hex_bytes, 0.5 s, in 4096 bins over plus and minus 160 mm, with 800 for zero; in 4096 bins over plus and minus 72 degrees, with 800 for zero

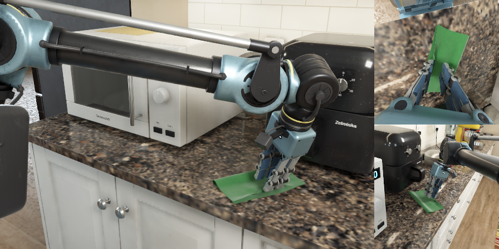R 187 397 709, -15 94 31, -40 -34 85, 24. Camera 434, 0 36 93, 100 0 0

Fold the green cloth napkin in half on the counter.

80594D606917805803803
